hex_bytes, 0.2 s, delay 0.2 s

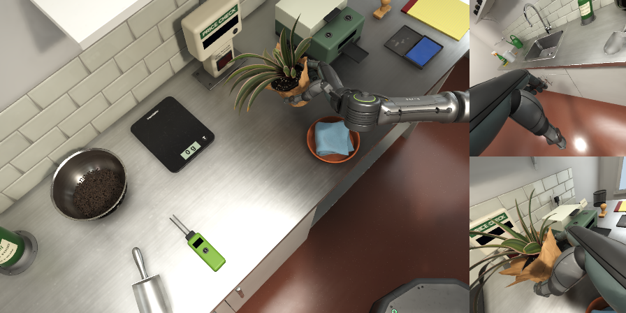R 84 966 668, -77 60 24, 29 -1 96, 83, tips 17 6 148, 25 109 149, 5 104 150, -14 102 145, -32 104 130. L -78 884 -274, 0 100 0, 100 0 -2, 114, tips 18 13 147, 25 -124 148, 5 -124 149, -15 -125 145, -33 -123 122. Camera 2009, -7 90 42, 100 8 0

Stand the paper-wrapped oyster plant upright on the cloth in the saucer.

73F7466A176D8ED83368280980C7FC8008008008008008008008008008008008008037FE800800800801000800800800800800800800800800800800800800800800
